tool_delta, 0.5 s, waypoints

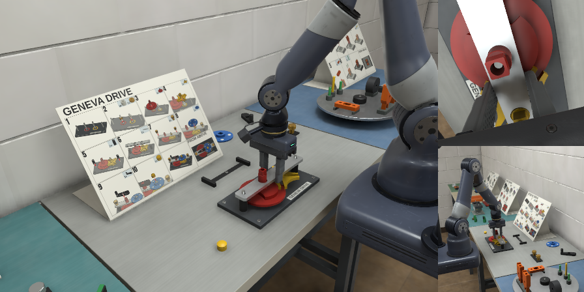R 116 497 788, -1 100 1, -72 -1 69, 35. Base. Camera 1406, -2 46 89, 100 4 0

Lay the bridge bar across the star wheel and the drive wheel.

R503497502501500500465 B500500500
